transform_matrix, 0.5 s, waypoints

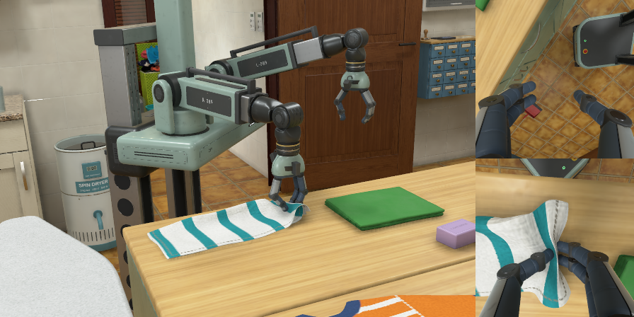R 442 -343 865, -1 1 -100, 62 78 0, 1, tips 0 -9 142, 12 9 145, -12 9 145. L 523 84 1013, 0 0 -100, -98 18 0, 58, tips 0 38 146, 12 -37 147, -12 -37 147. Camera 853 -1560 1404, -39 87 -30, 92 40 -4
right matrix: -0.784 0.620 -0.013 0.442 0.620 0.784 0.008 -0.343 0.016 -0.002 -1.000 0.865; gripper: 0.001; thumb: 0.000 -0.009 0.142; index: 0.012 0.009 0.145; middle: -0.012 0.009 0.145
left matrix: -0.181 -0.983 0.000 0.523 -0.983 0.181 -0.002 0.084 0.002 -0.001 -1.000 1.013; gripper: 0.058; thumb: 0.000 0.038 0.146; index: 0.012 -0.037 0.147; middle: -0.012 -0.037 0.147

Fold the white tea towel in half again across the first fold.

right matrix: -0.785 0.620 -0.014 0.437 0.619 0.785 0.008 -0.349 0.016 -0.002 -1.000 0.893; gripper: 0.000; thumb: 0.000 0.012 0.130; index: 0.012 -0.010 0.135; middle: -0.012 -0.010 0.135
left matrix: -0.191 -0.982 -0.001 0.523 -0.982 0.191 -0.001 0.084 0.001 0.001 -1.000 1.013; gripper: 0.059; thumb: 0.000 0.038 0.145; middle: -0.012 -0.038 0.147
